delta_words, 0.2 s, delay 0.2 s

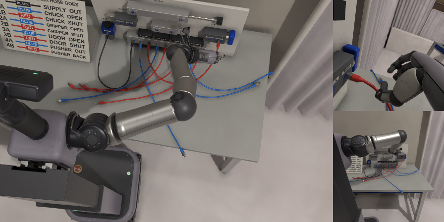R 173 1284 645, 41 80 44, 89 -26 -37, 11, tips 14 23 90, 14 57 92, 5 37 62, -9 34 55. Base. Camera 2281, -2 95 30, 100 2 0

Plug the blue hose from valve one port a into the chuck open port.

R left 20 down 4 near 50 tipaway 3 cw 17 tipleft 3 open 1t500499501i500500499m500500500r500499500 B500500500
